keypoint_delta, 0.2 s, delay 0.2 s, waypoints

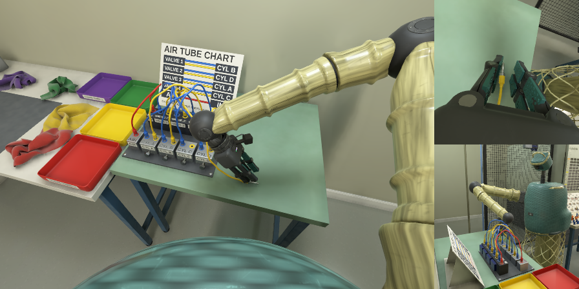R 106 562 361, 60 78 -15, -24 0 -97, 25. Camera 1447, 0 76 65, 100 0 0

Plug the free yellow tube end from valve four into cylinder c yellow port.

R498502498501500504503501504
